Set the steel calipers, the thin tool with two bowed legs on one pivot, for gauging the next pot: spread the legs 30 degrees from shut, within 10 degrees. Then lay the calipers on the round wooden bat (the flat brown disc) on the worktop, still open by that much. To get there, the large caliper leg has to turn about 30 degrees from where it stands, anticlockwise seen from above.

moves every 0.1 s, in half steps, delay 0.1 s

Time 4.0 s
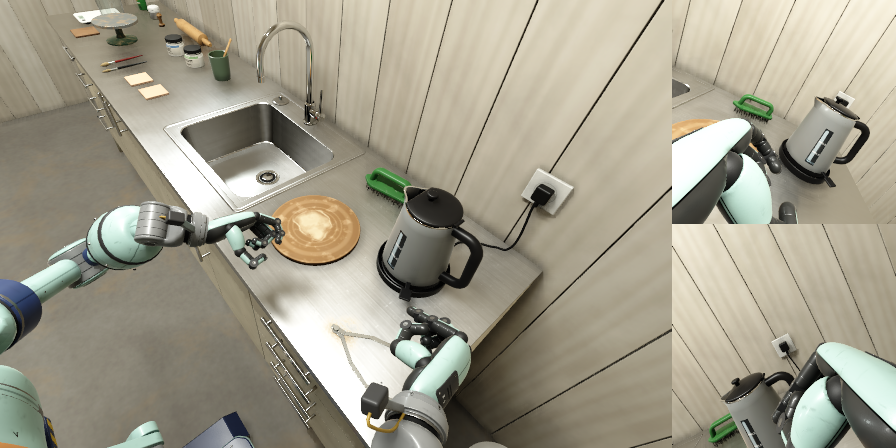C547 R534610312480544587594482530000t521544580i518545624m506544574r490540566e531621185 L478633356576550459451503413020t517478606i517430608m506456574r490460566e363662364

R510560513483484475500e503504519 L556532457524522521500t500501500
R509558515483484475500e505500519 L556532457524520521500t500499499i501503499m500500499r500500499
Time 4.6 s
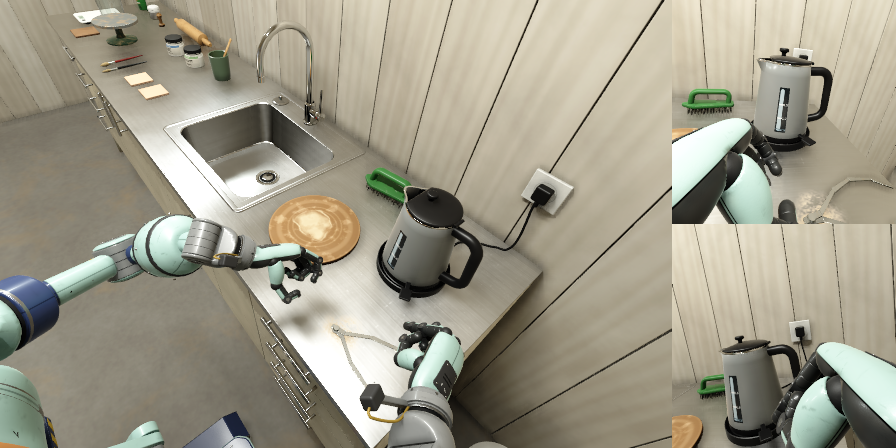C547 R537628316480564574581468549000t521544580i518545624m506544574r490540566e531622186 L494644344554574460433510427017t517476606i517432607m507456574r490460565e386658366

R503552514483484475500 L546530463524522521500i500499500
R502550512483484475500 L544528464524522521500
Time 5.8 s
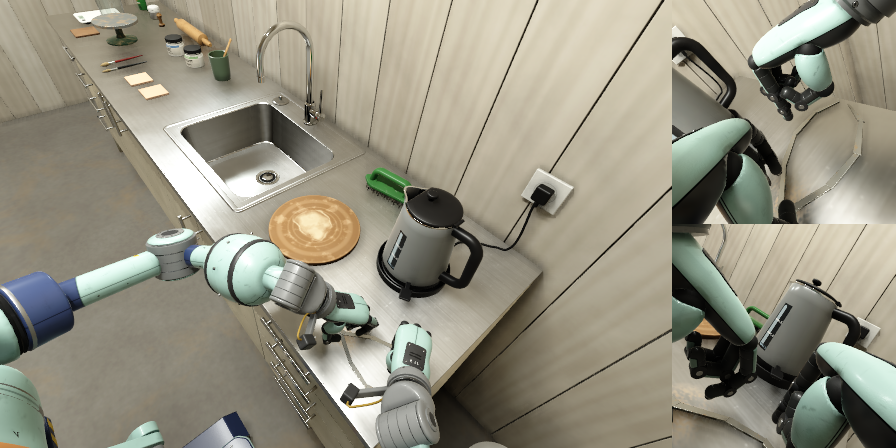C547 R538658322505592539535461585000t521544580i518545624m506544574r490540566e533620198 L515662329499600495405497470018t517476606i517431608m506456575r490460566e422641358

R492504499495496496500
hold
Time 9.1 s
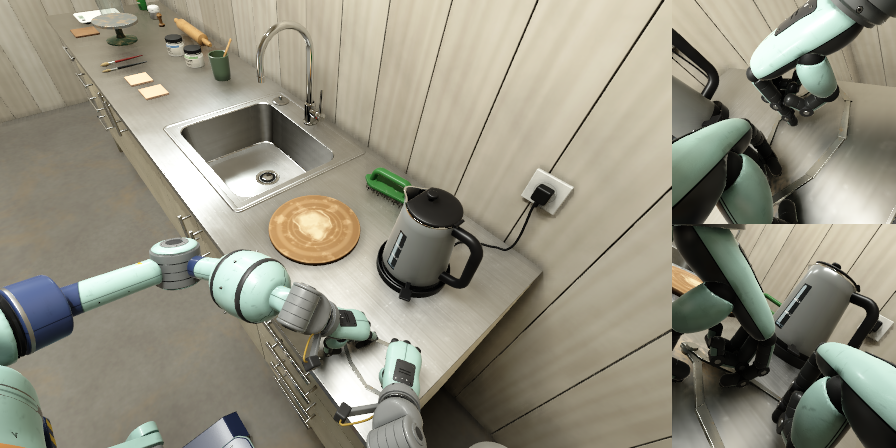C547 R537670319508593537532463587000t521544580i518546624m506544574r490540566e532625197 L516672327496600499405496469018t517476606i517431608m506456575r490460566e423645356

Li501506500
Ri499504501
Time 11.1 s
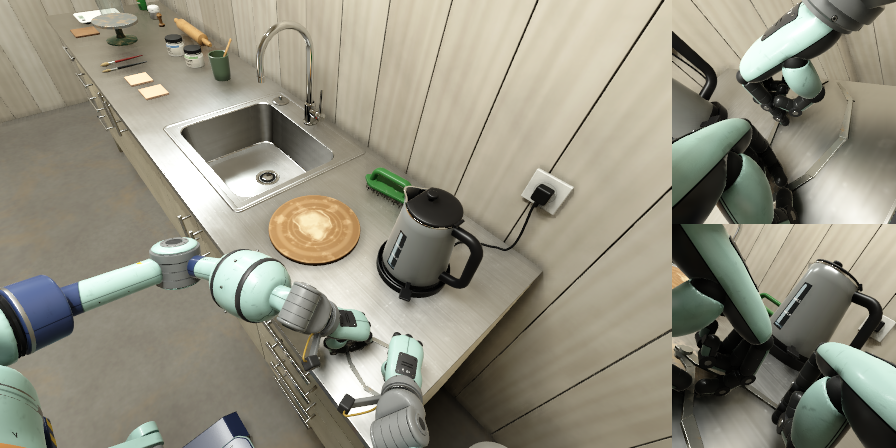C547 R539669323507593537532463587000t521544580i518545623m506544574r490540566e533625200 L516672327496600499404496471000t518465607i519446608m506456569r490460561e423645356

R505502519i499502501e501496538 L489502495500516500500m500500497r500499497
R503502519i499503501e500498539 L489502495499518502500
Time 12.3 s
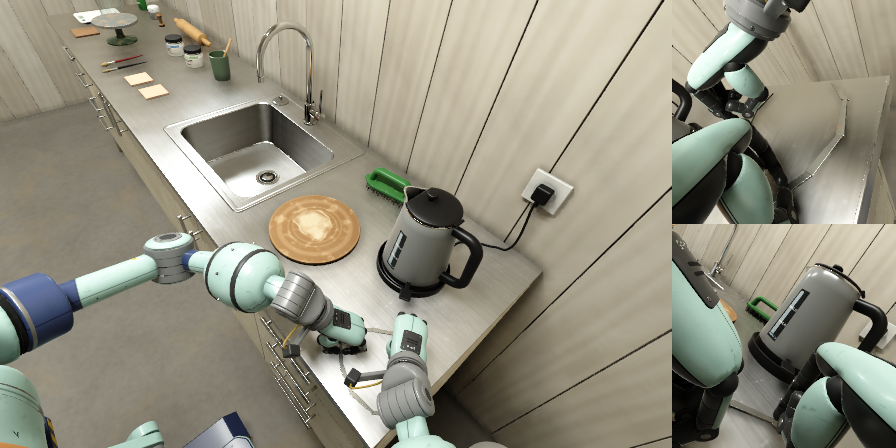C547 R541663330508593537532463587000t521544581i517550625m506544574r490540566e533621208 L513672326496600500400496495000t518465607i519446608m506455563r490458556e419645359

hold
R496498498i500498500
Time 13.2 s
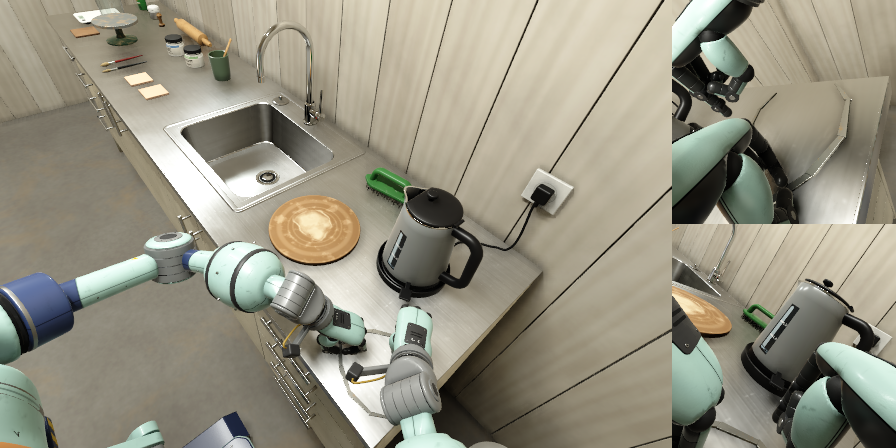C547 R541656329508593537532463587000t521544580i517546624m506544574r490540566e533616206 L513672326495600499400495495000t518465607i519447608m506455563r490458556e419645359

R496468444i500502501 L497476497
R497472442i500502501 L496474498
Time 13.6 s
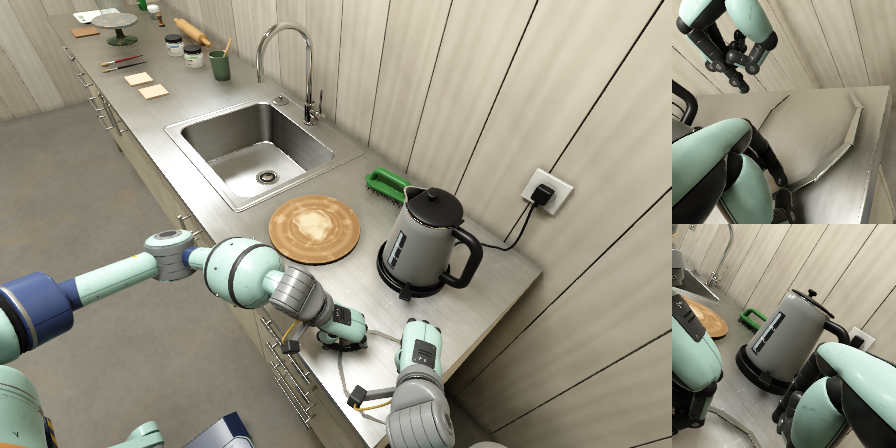C547 R541649318508593537532463587000t521544580i518547624m506544574r490540566e533613195 L513667326495600499400495495000t517464607i519446609m506455563r490458556e420643359

R496474444 L499472497
R497476453 L496474498
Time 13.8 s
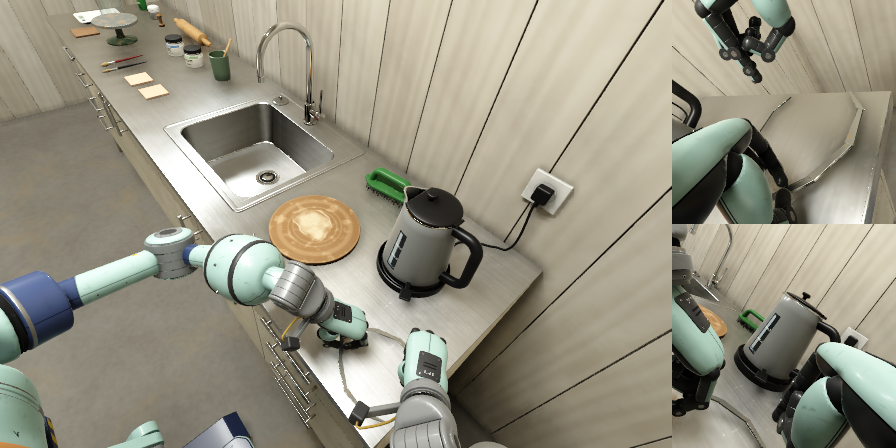C547 R541646312508593537532463587000t521544581i518547624m506544574r490540566e532611189 L513665326495600499400495495000t517464607i519446609m506455563r490458556e421641359

R498482464 L496480498
R497488481 L498488499
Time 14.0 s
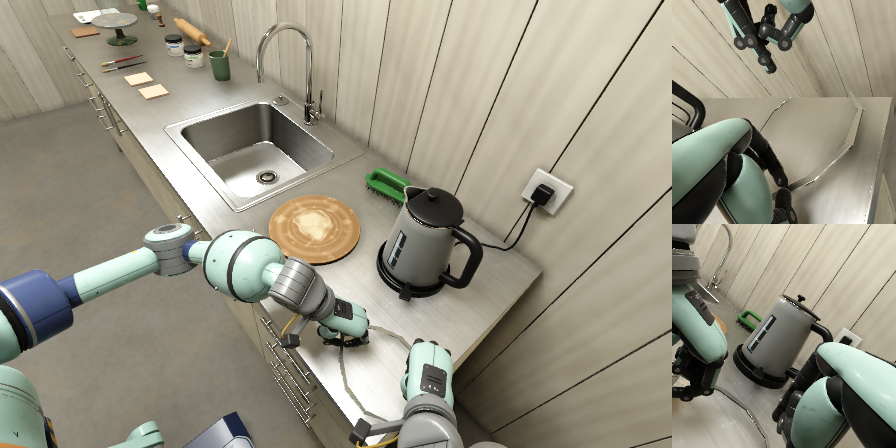C547 R541644307508593537532463587000t521544581i518548624m506544574r490540566e531610184 L513662326495600500400495495000t517464607i519446609m506455563r490458556e421639360

hold
hold
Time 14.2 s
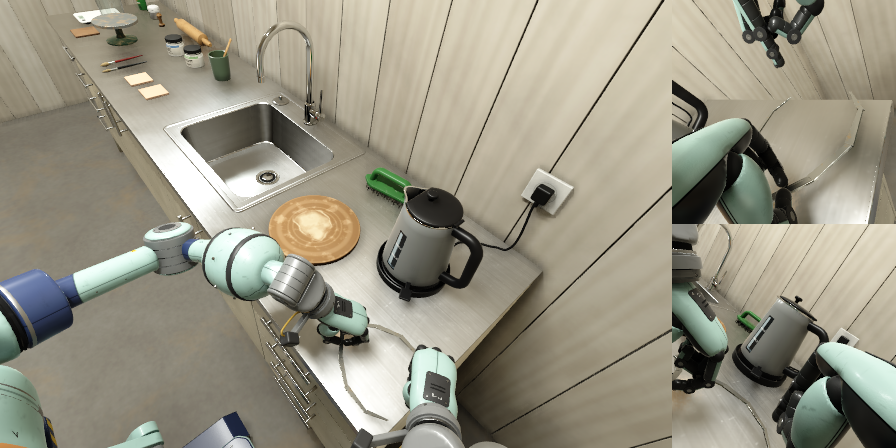C547 R541643304508593537532463587000t521544581i518548624m506544574r490540566e530610181 L513661326495600500400495495000t517464607i519446609m506455563r490458556e421638360

R496500498
L497498497
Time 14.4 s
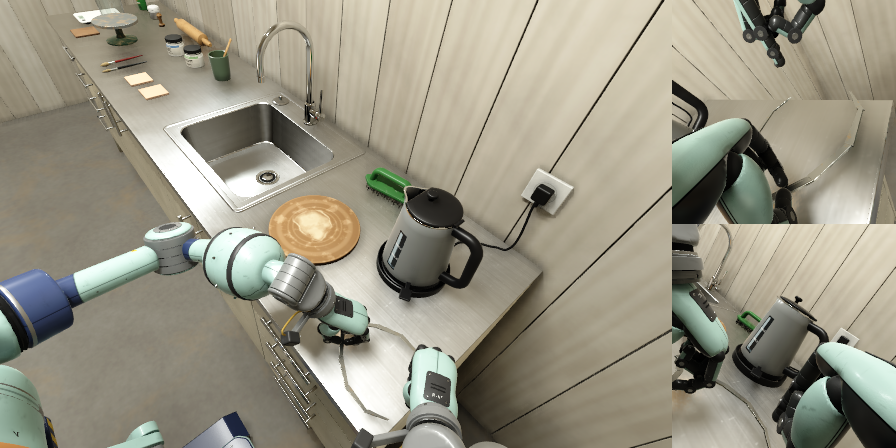C547 R541642304507593537532463587000t521544581i518548624m506544574r490540566e530610181 L513661326495600499400495495000t517464607i519446609m506455563r490458556e421638360

hold
L495498496
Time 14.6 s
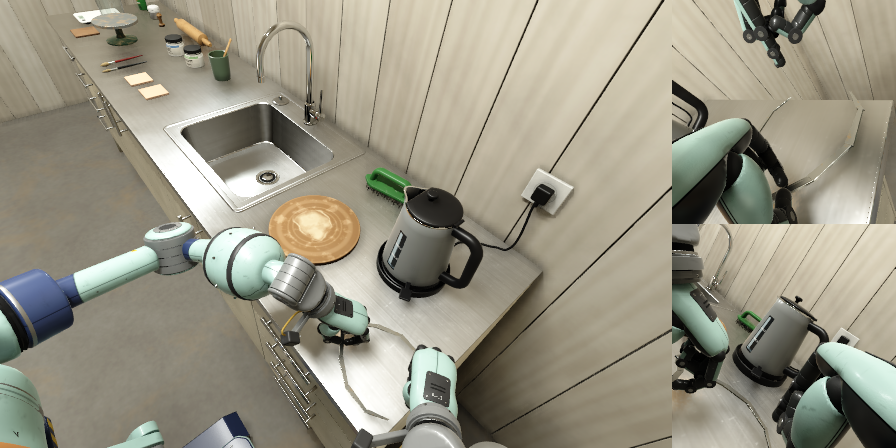C547 R541642304507593537532463587000t521544581i518548624m506544574r490540566e530610181 L513661326495600499400495495000t517464607i519446609m506455563r490458556e421638360

L493498495
L495496496
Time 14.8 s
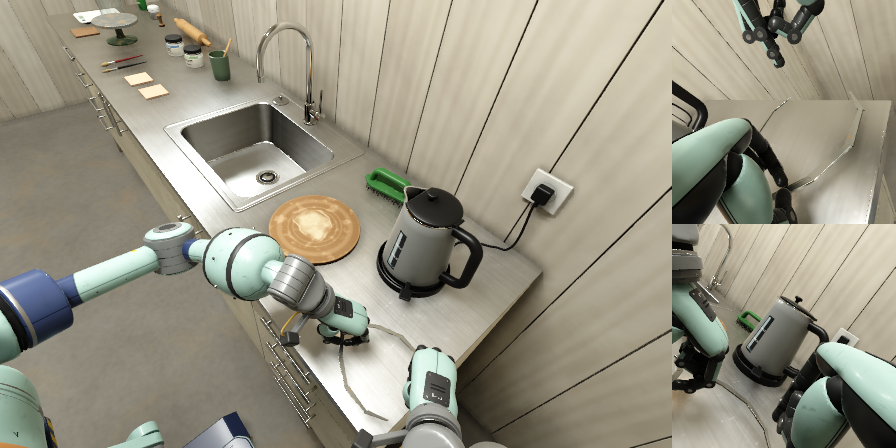C547 R541642304507593537532463587000t521544581i518548624m506544574r490540566e530610181 L512661325495600499400495495000t517464607i519446609m506455563r490458556e421638360

hold
hold
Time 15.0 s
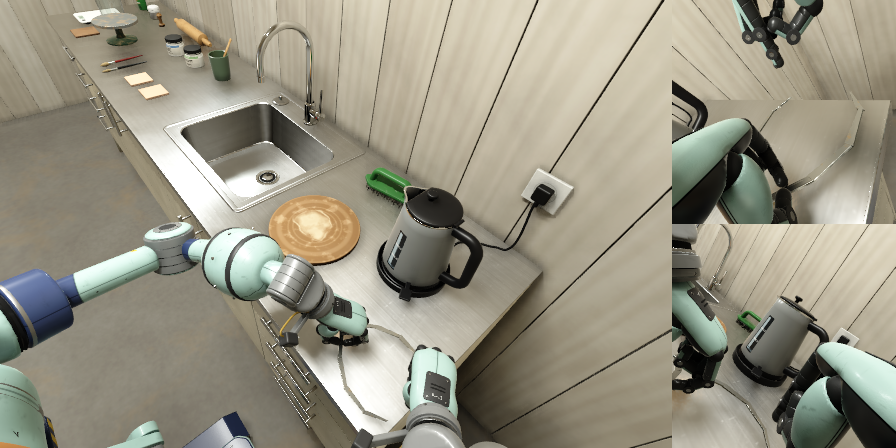C547 R541643304507593537532463587000t521544581i518548624m506544574r490540566e530610181 L512661325495600499400495495000t517464607i519446609m506455563r490458556e421639360

hold
L491498507501500498500
L483498519
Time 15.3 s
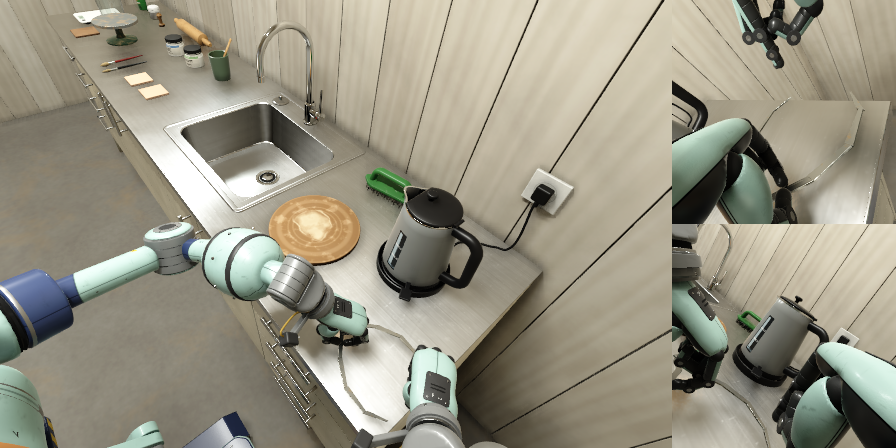C547 R541643304507593537532463587000t521544581i518548624m506544574r490540566e530610181 L512661325495600499400495495000t517464607i519446609m506455563r490458556e421638360

L472498534502500496500
L462496547501500494500
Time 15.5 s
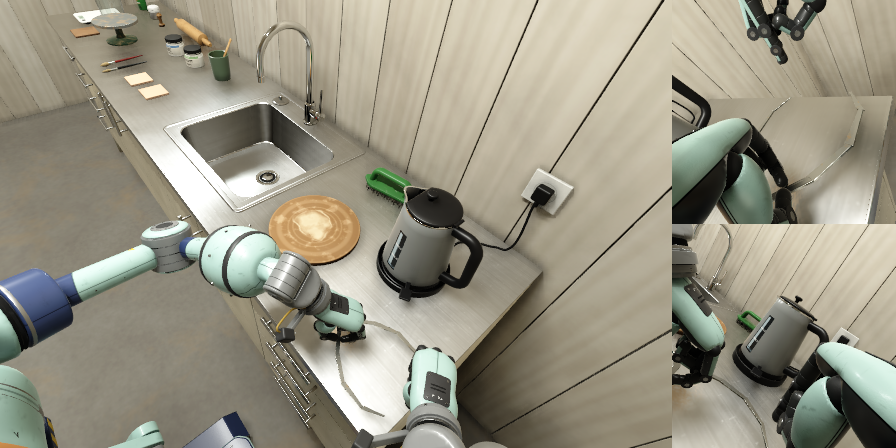C547 R541643304507593537532463587000t521544581i518548624m506544574r490540566e530610181 L510661328496600500400496495000t517464607i519446609m506455563r490458556e419639361

L456496562500500491500
L451496573500500491500
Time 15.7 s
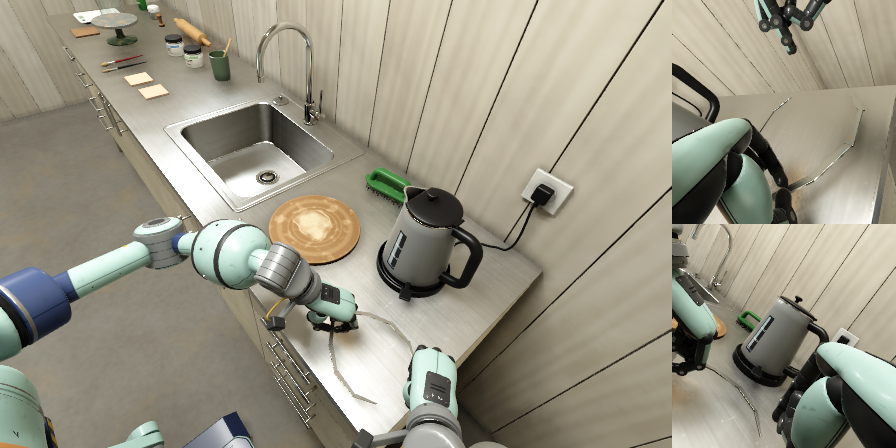C547 R541643304507593537532463587000t521544581i518548624m506544574r490540566e530610181 L507660334499600500400499495000t517464607i519446609m506455563r490458556e414640364

L451496579500500491500
L454496580501500494500t504481488i504518485m500500499r499499500
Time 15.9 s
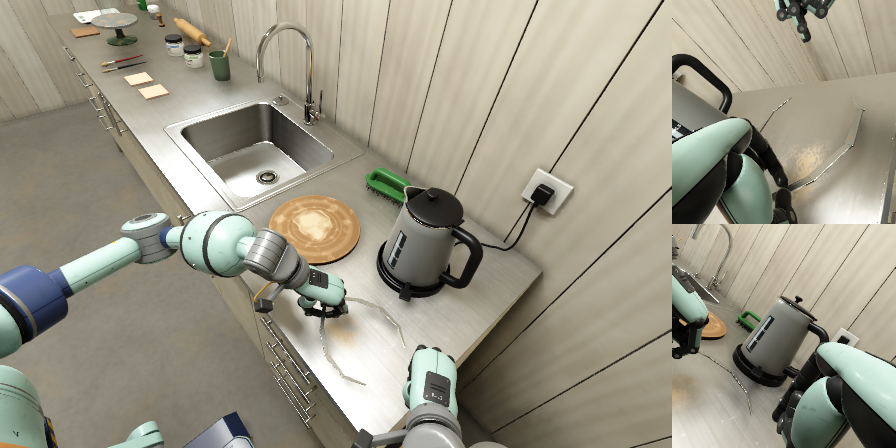C547 R541643304507593537532463587000t521544581i518548624m506544574r490540566e530610181 L503660340501600500400501495000t517464607i519446609m506455563r490458556e406641368

L458498582500500496500
L460498583
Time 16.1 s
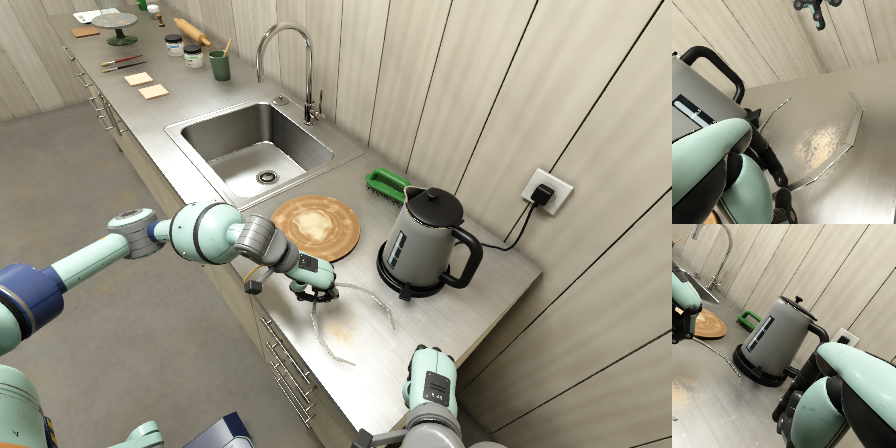C547 R541642304507593537532463587000t521544581i518548624m506544574r490540566e530610181 L497660350504600501400504495000t517464607i519446609m506455563r490457556e398641371

L462498584
L465498585
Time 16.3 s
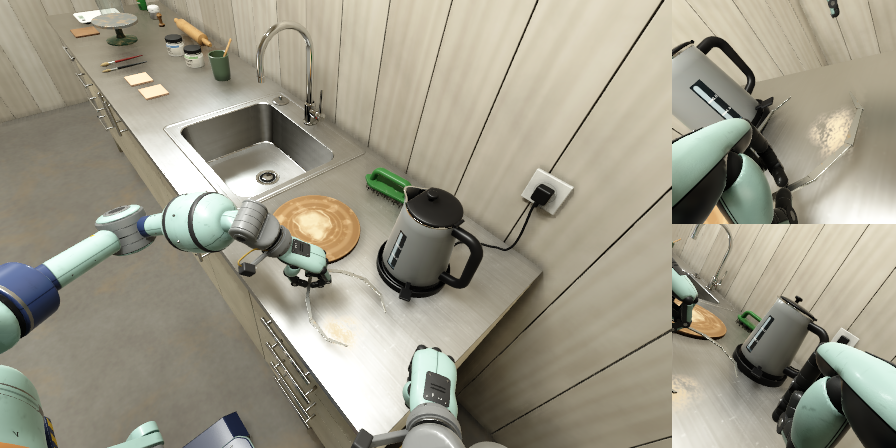C547 R541643304507593537532463587000t521544581i518548624m506544574r490540566e530610181 L493660359505600500400505495000t517464607i519446609m506455563r489457556e392641373

L469498587
L472500586
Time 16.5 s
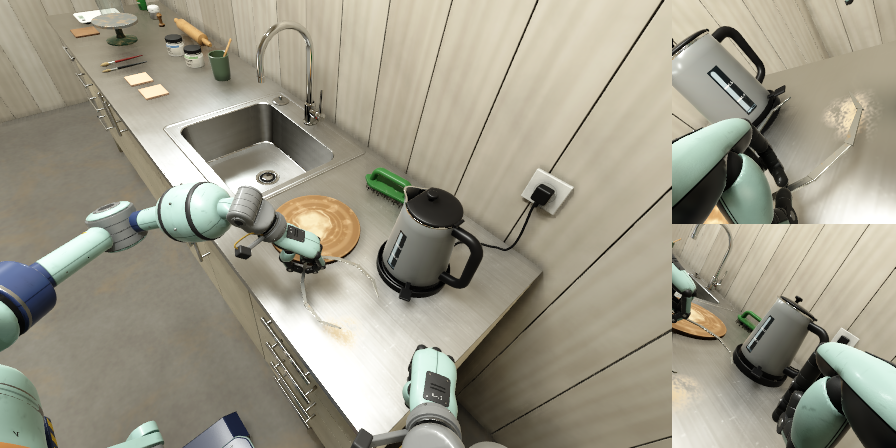C547 R541642304507593537532463587000t521544581i518548624m506544574r490540566e530610181 L490660368505600500400505495000t517464607i519446609m506455563r489457556e387640374

L473500587e489490504
L475502587e498488504
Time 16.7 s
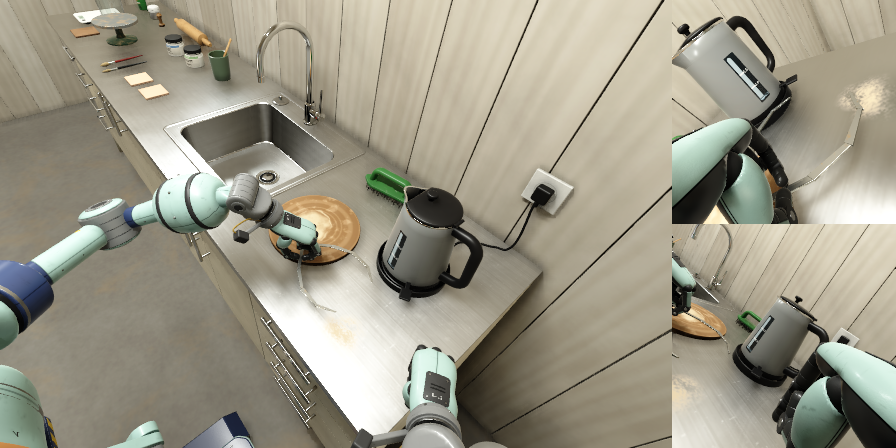C547 R541642304507593537532463587000t521544581i518548624m506544574r490540566e530610181 L488660375505600500400505495000t517464607i519446609m506455563r489457556e383639375

L477502588
L480502587
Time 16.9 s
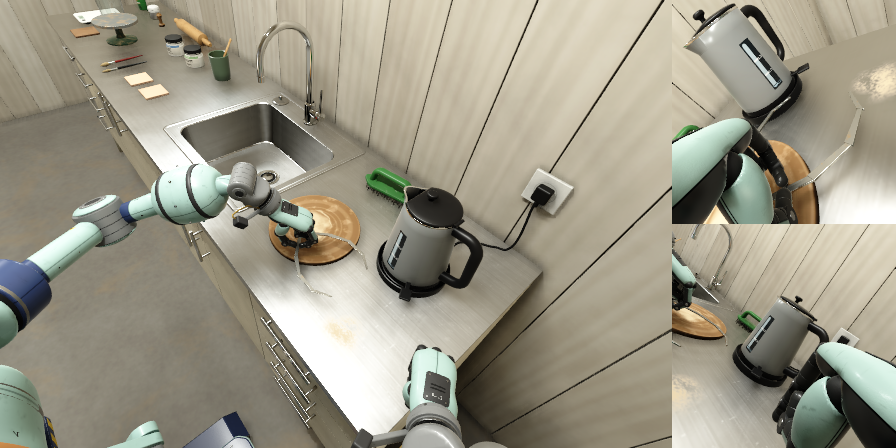C547 R541642304507593537532463587000t521544581i518548624m506544574r490540566e530610181 L485661387505600500400505496000t517464607i519446609m506455563r489457556e381637375

L482504588
L484504587
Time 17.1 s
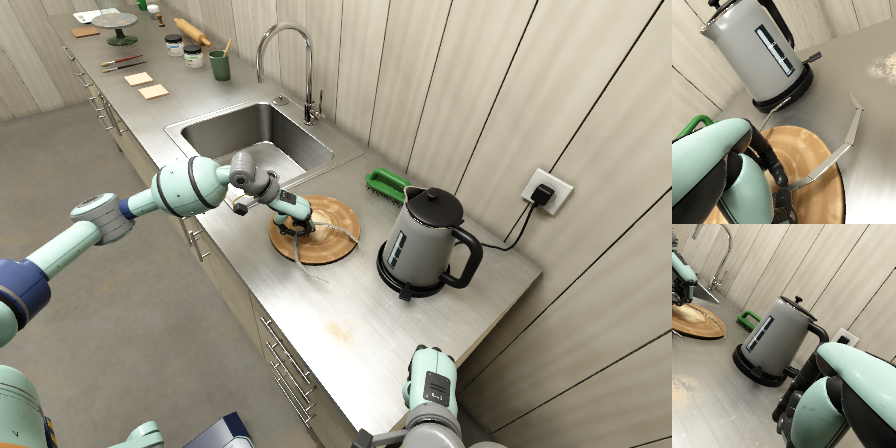C547 R541642304507593537532463587000t521544581i518548624m506544574r490540566e530610181 L483661397505600500400505495000t517464607i519446609m506455563r489457556e380637376

L486506577
L490506563
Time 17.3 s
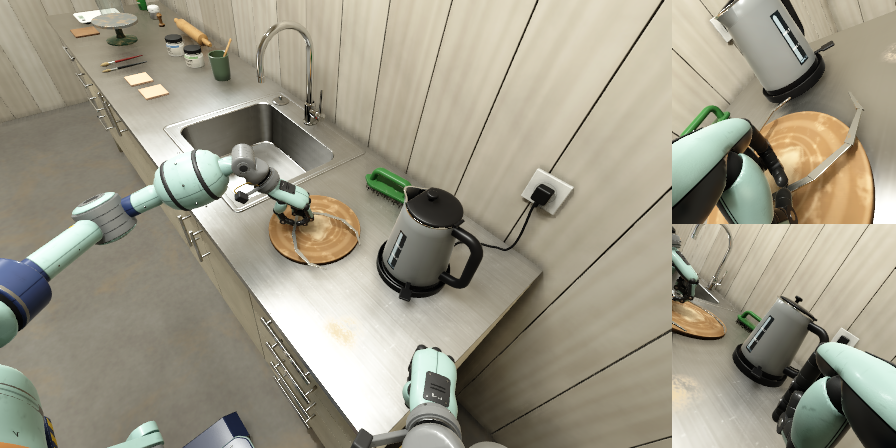C547 R541643304507593537532463587000t521544581i518548624m506544574r490540566e530610181 L482662406505600500400505496000t517464607i519446609m506455563r489457556e381636376

L493504547
L495500533
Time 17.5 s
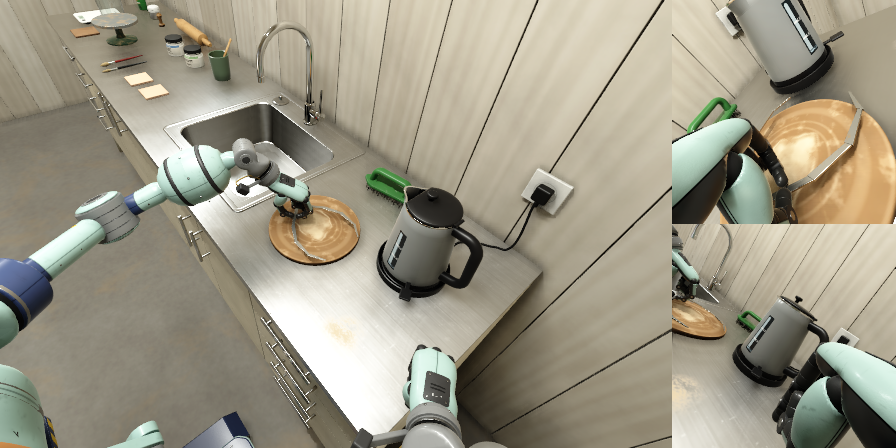C547 R541643304507593537532463587000t521544581i518548624m506544574r490540566e530610181 L481663411505600500400505496000t517464607i519446609m506455563r489457556e383635376

L495500517
hold
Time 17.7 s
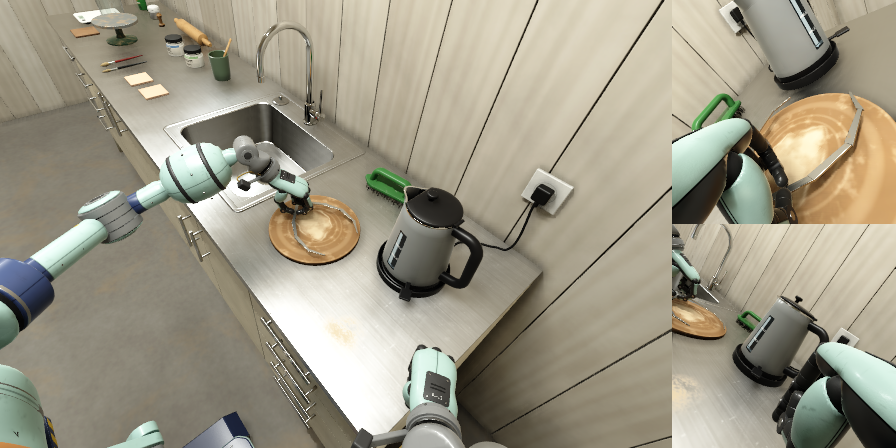C547 R541643304507593537532463587000t521544581i518548624m506544574r490540566e530610181 L481663416505600500400505495000t517464607i519446609m506455563r489457556e385635376

hold
hold
L497504497500500504500
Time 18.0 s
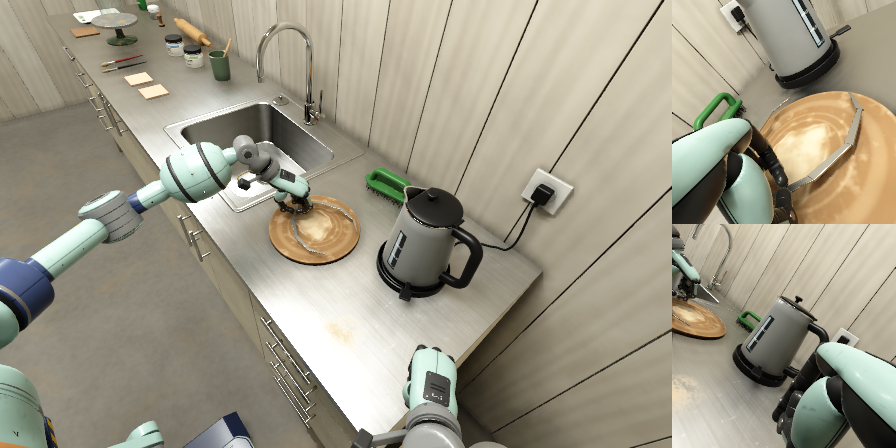C547 R541643304507593537532463587000t521544581i518548624m506544574r490540566e530610181 L481663416505600500400505496000t517464607i519446609m506455563r489457556e385635376

L497512497500500511500
L499514497501500513500
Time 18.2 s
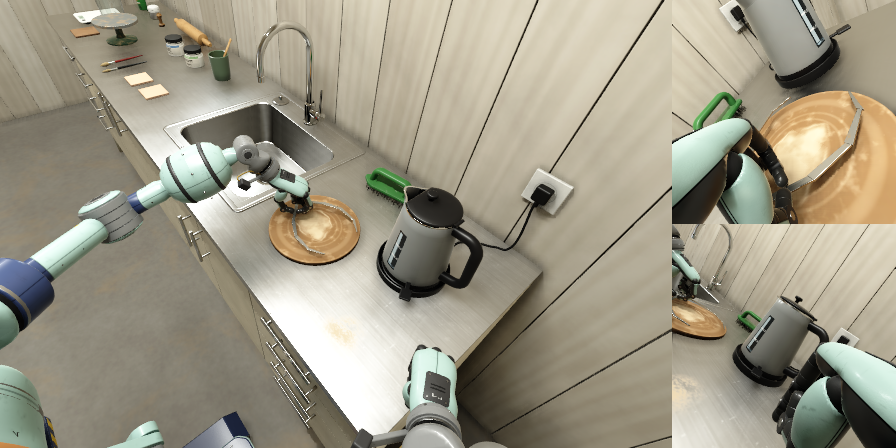C547 R541642304507593537532463587000t521544581i518548624m506544574r490540566e530610181 L481664416504600500400504495000t517464607i519446609m506455563r489457556e385634376

L498514495502500512500
L497514497501500507500
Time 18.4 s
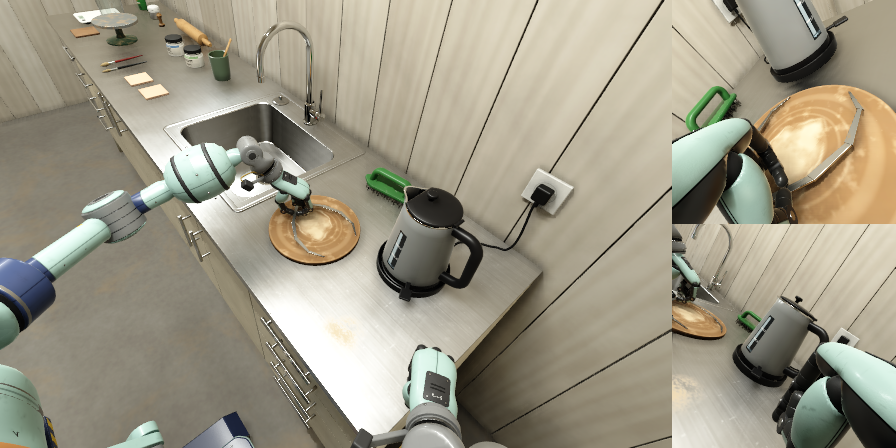C547 R541642304507593537532463587000t521544581i518548624m506544574r490540566e530610181 L481665416500600500400500496000t517464607i519446609m506455563r489457556e388634375

L497512497499500502500t503485492i503514489
L497508497t501495498i501505497
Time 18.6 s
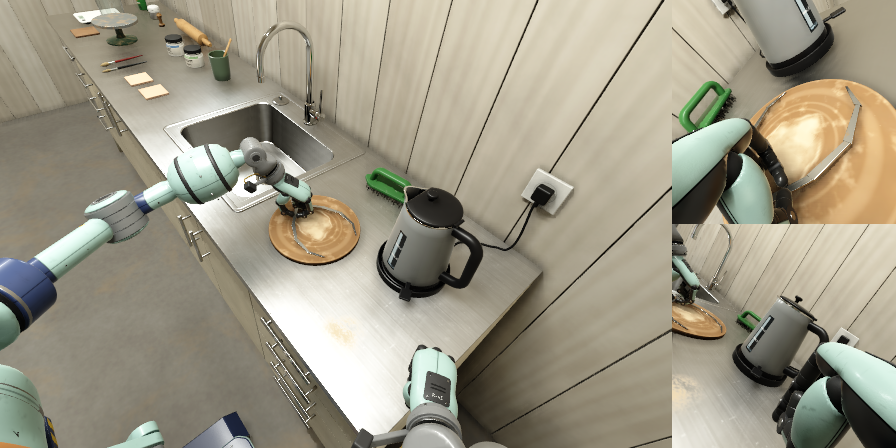C547 R541643304507593537532463587000t521544581i518548624m506544574r490540566e530610181 L481667416496600501400496496000t517465607i519447608m506455563r489457556e389634375

L497506497t500501500i500500501
Li500499500
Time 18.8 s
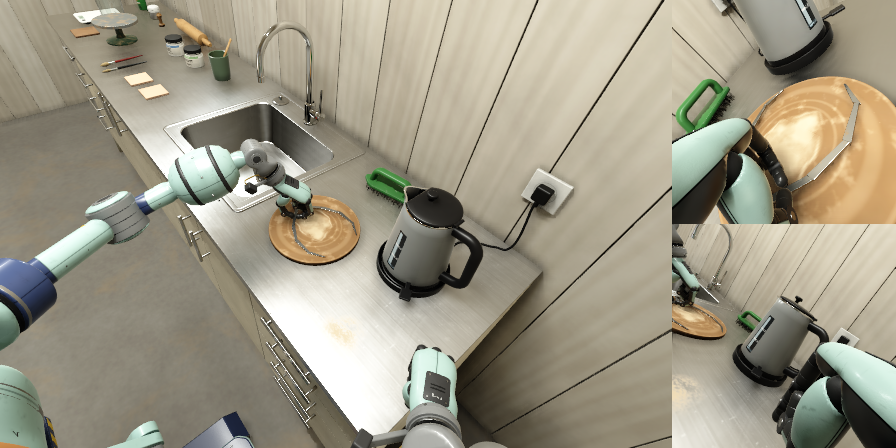C547 R541642304507593537532463587000t521544581i518548624m506544574r490540566e530610181 L481669416495600500400495496000t517465607i519447608m506455563r489457556e389634375

Li500498500
Lt500502500
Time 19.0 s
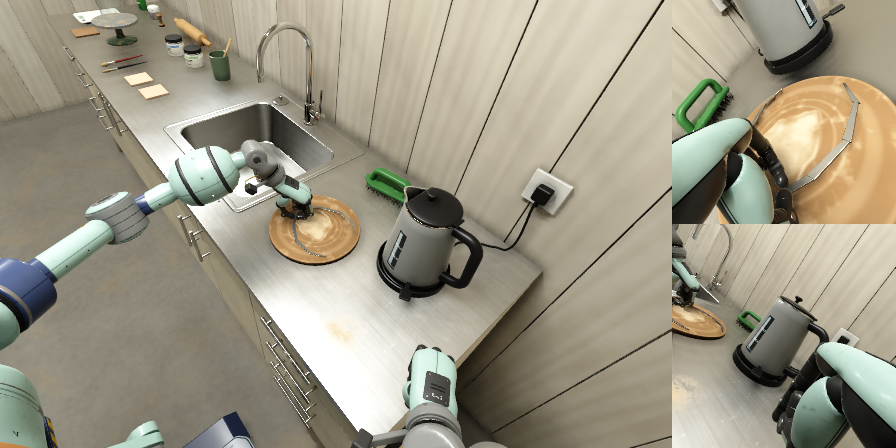C547 R541642304507593537532463587000t521544581i518548624m506544574r490540566e530610181 L481669416496600500400496496000t517465607i519447609m506455563r489457556e389634375

Lt500504500i500496501
Lt500505500i499491500m500501503r500501503
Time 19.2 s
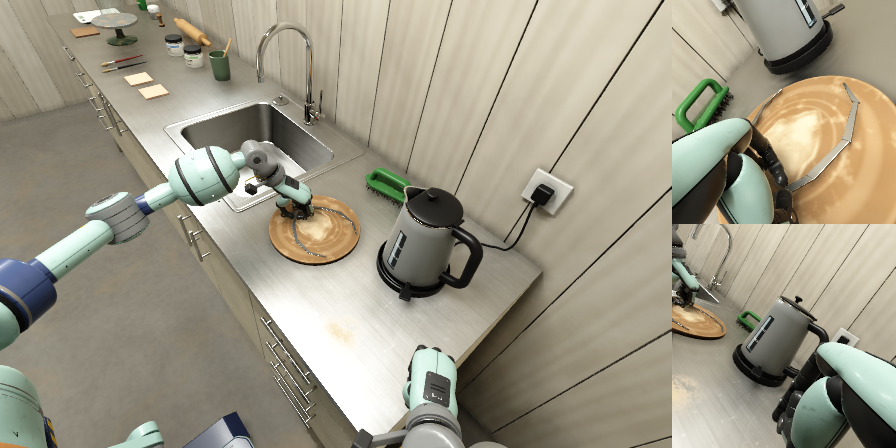C547 R541642304507593537532463587000t521544581i518548624m506544574r490540566e530610181 L481669416496600500400496496000t517466607i519446608m506455563r489457556e389634375

Lt500503500i498490500m500501506r500501505
Lt500500499i498491499r500501505
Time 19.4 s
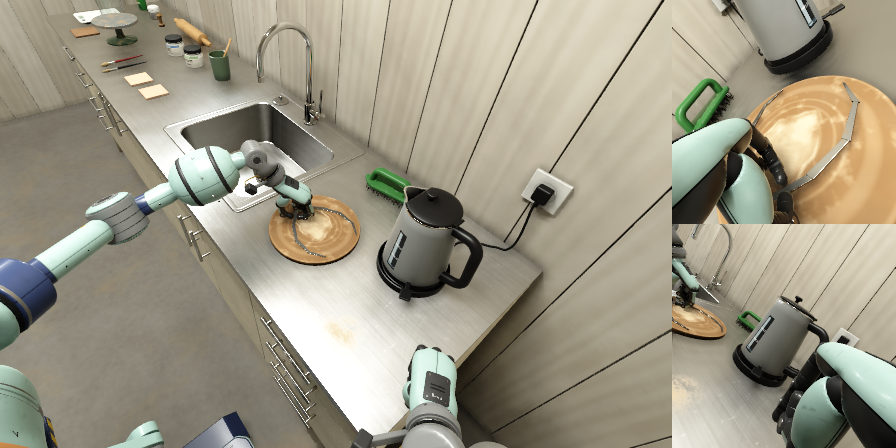C547 R541642304507593537532463587000t521544581i518548624m506544574r490540566e530610181 L481669416496600500400496496004t517469607i519443608m506455563r489457556e389634375

Lt500498500m500500506r501501506
Lt500500499i498496500m500500506r501501505
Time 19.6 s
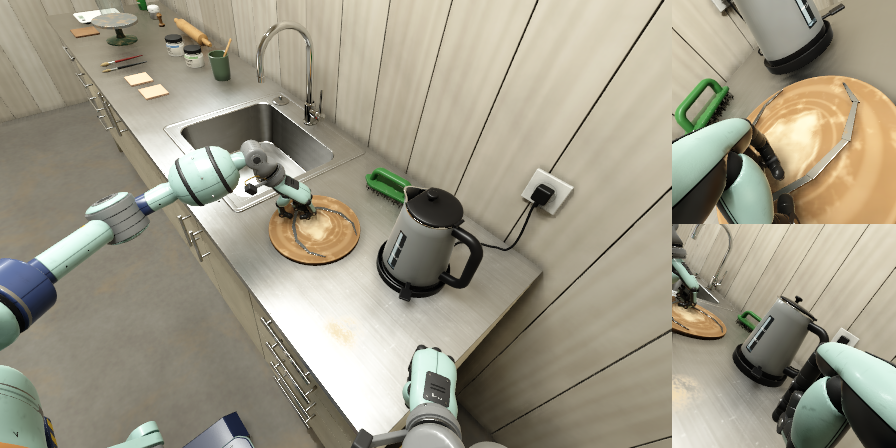C547 R541642304507593537532463587000t521544581i518548624m506544574r490540566e530610181 L481669416496600500400496496008t517470607i518436608m506456568r489458560e389634375

L497486497t500501500i500500501
L495470496t500503500i500499501m500500503r500501502
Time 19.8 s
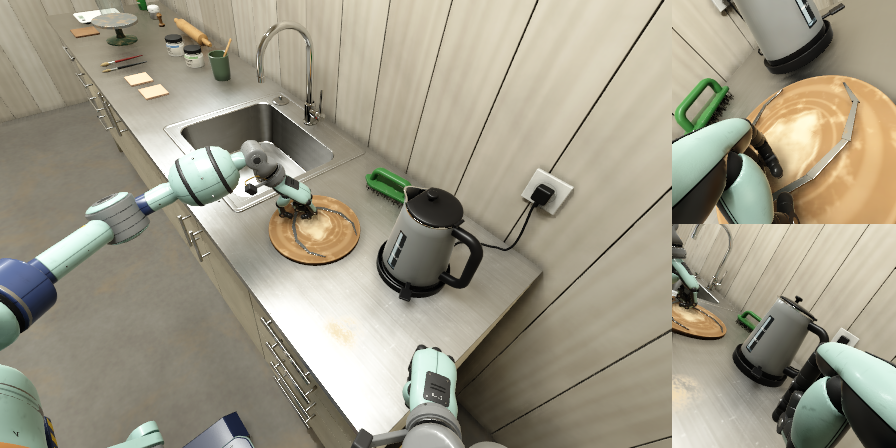C547 R541643304507593537532463587000t521544581i518548624m506544574r490540566e530610181 L481669416496600500400496496008t517469607i517434607m506456571r490459564e389634375

L491450492506500496500t500506500i500497500
L484436487512500488500t499509500i499494499
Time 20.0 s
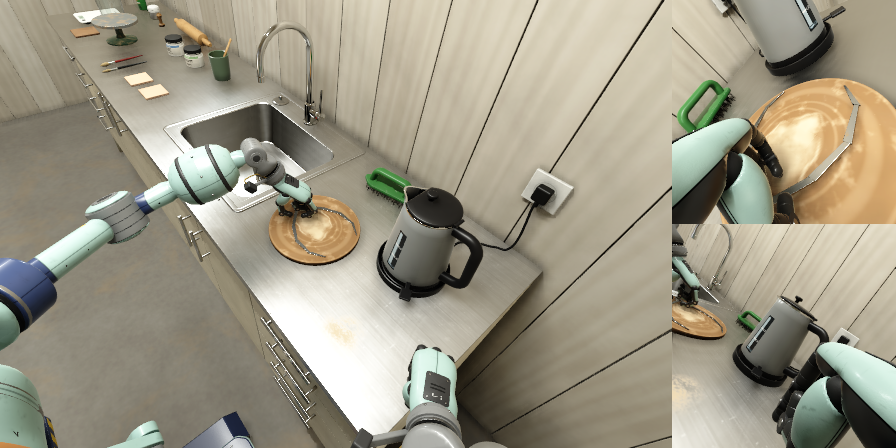C547 R541643304507593537532463587000t521544581i518548624m506544574r490540566e530610181 L481667416495600500400495496010t517470606i517434608m506456573r490459565e389633375

L466428477517500481500t499510501i499491499e450490509
L448426464520500478500t498510501i498490501
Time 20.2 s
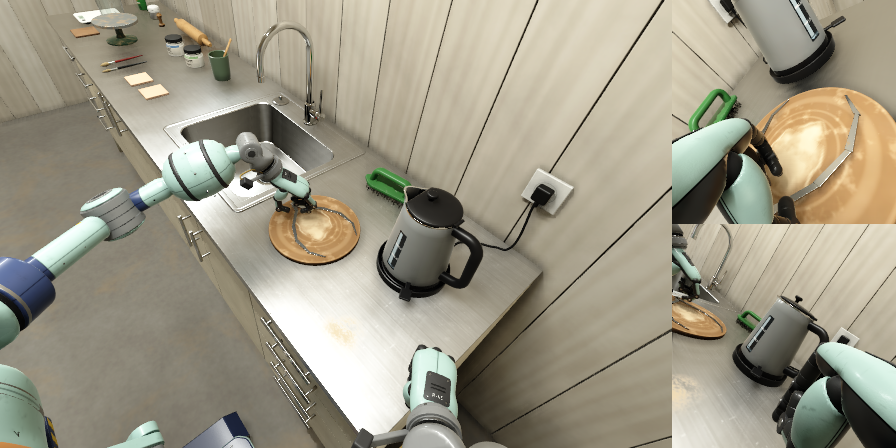C547 R541643304507593537532463587000t521544581i518548624m506544574r490540566e530610181 L480660415499600504400499496016t517474606i517431608m506456574r490460566e385633376

L431430453520500478500t498511507i499490507
L425436446520500478500t499512511i499490511
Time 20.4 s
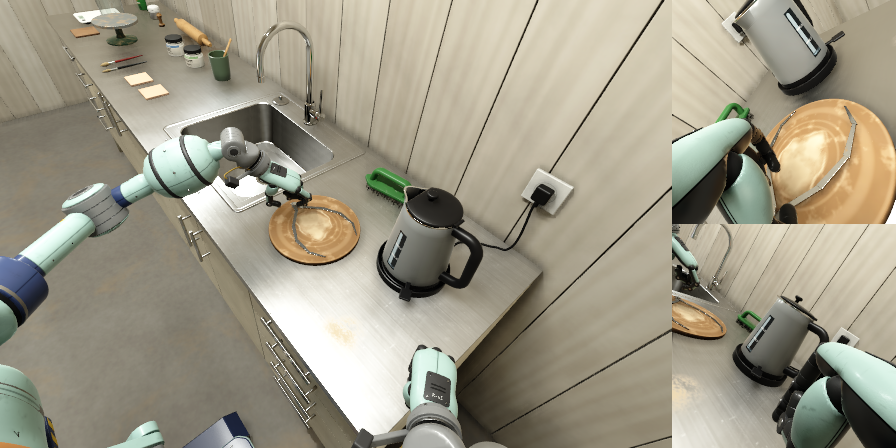C547 R541643304507593537532463587000t521544581i518548624m506544574r490540566e530610181 L475653412507599512400507496025t516481607i516425608m506456574r490460566e375631377

L424442445518500477500t499512514i499489515
L424444445518502479500t502511511i500492511
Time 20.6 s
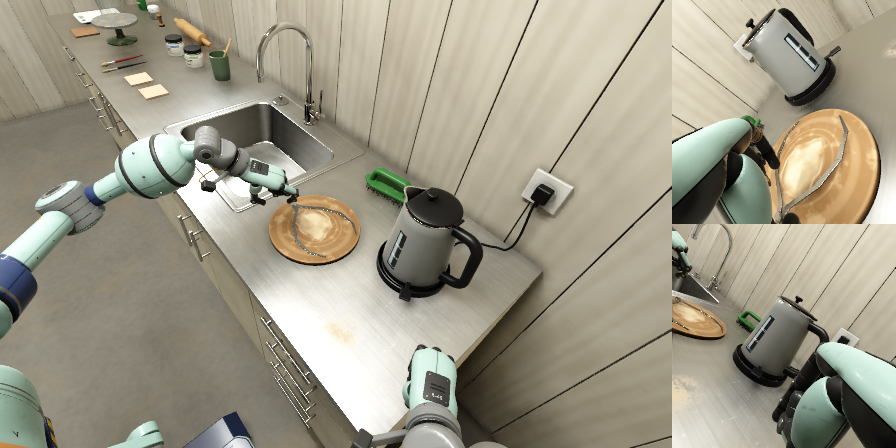C547 R541642304507593537532463587000t521544581i518548624m506544574r490540566e530610181 L468646407514597520401515497036t515488613i515418614m506456574r490460566e362630377

L433450454516502483500t503510507i500489506
L450458465513500486500t501511503i501490502
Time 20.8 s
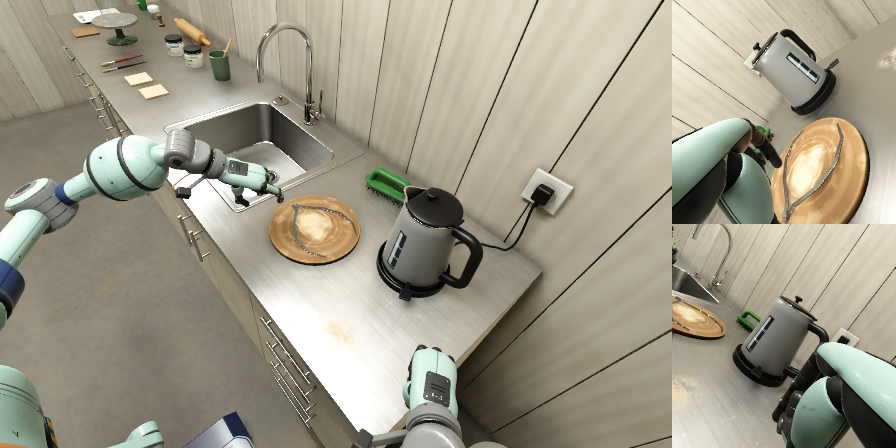C547 R541643304507593537532463587000t521544581i518548624m506544574r490540566e530610181 L461640401522594526403523498047t515496622i515410624m506456574r490460566e350628375

L470474478506500492500t501510501i500489500
Lt499509499i500491498
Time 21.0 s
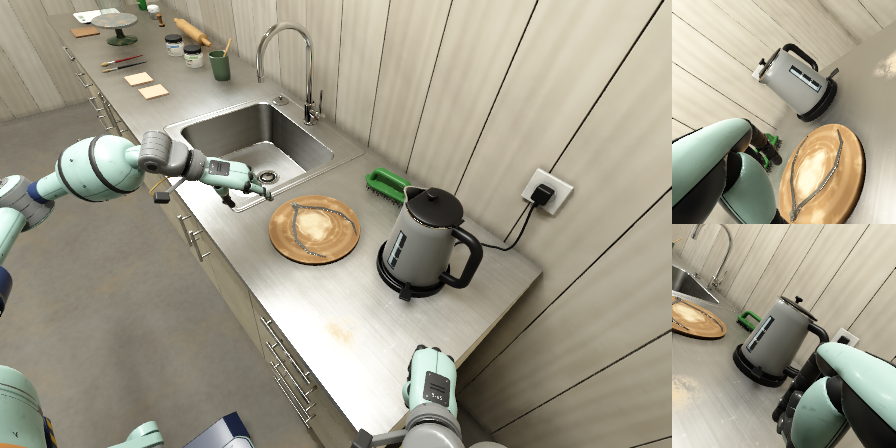C547 R541642304507593537532463587000t521544581i518548624m506544574r490540566e530610181 L455635398527591532404528500058t517502625i515403625m506456574r490460566e342625372

Lt498506498
L497500501500500500500
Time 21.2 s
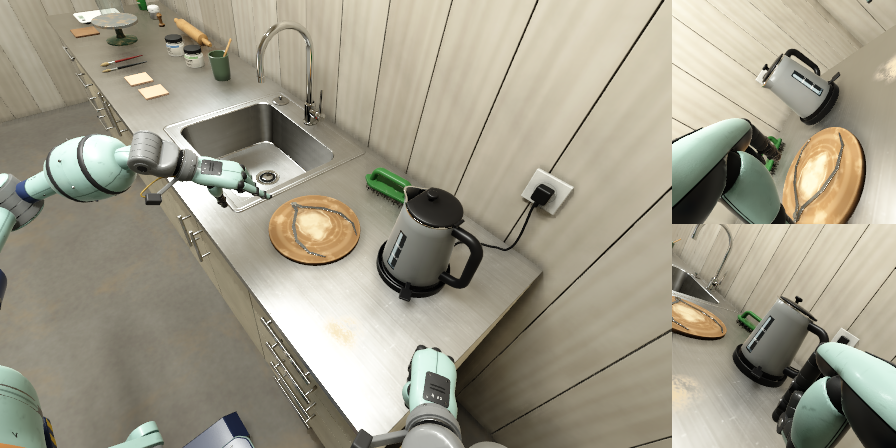C547 R541642304507593537532463587000t521544581i518548624m506544574r490540566e530610181 L454634396528591532404529500066t517509624i515398625m506456574r490460566e340624372

L496498498t499502499
hold
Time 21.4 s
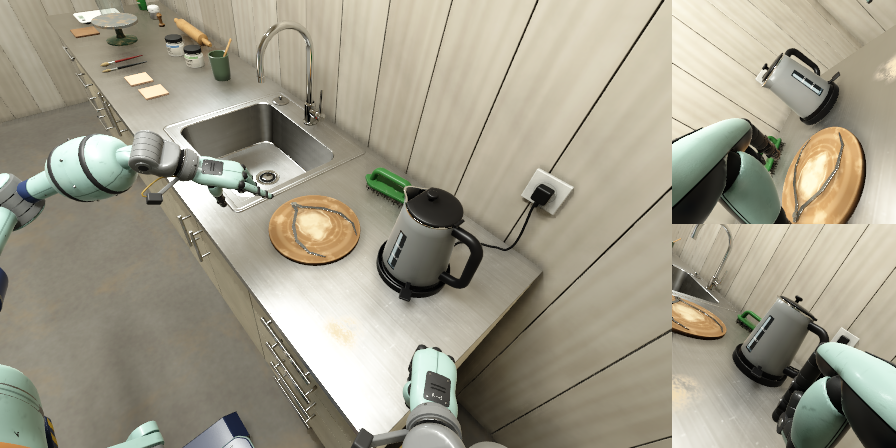C547 R541643304507593537532463587000t521544581i518548624m506544574r490540566e530610181 L454634397528591532404529500070t515511623i515395624m506456574r490460566e340624372

hold
hold
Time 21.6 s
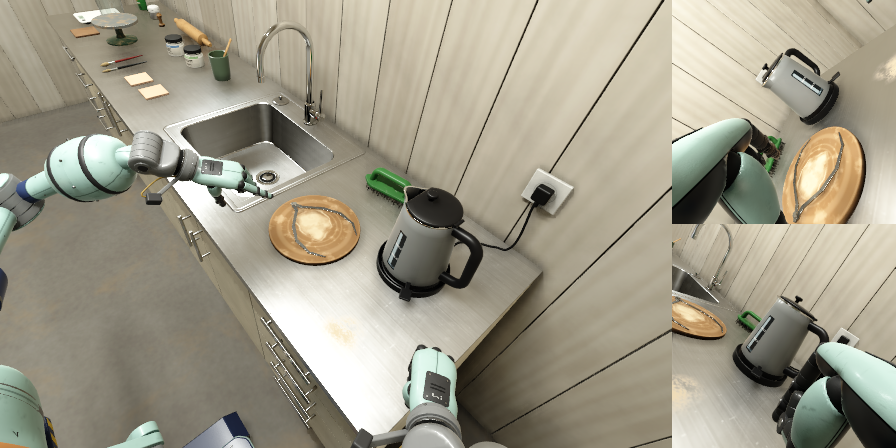C547 R541643304507593537532463587000t521544581i518548624m506544574r490540566e530610181 L454634397528591532404529500071t515512623i515394624m506456574r490460566e340624372

hold
hold
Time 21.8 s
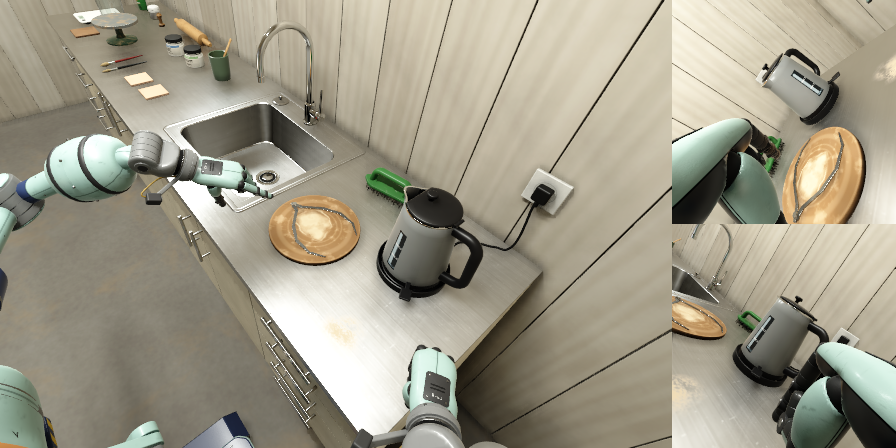C547 R541643304507593537532463587000t521544581i518548624m506544574r490540566e530610181 L454634397528591532404529500072t515512623i515394624m506456574r490460566e340624372

hold
hold
